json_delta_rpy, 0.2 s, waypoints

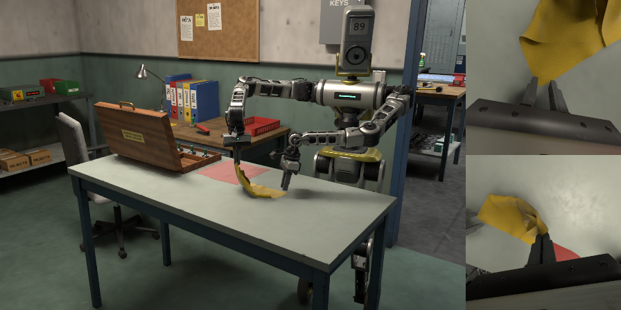R 520 -345 134, 0 0 -100, 57 -82 0, 2. L 451 -158 32, 12 -16 -98, -81 -58 0, 22. Base. Camera 1953 413 680, -84 -45 -30, -47 88 -1

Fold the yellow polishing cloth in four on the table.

{"right": {"position": {"x": 0.1, "y": -0.1, "z": -0.4}, "rotation": {"roll": 0.0, "pitch": 0.0, "yaw": -0.1}, "grip": 0.01}, "left": {"position": {"x": 12.4, "y": -15.7, "z": -12.6}, "rotation": {"roll": -4.2, "pitch": -3.2, "yaw": -0.6}, "grip": 0.21}}
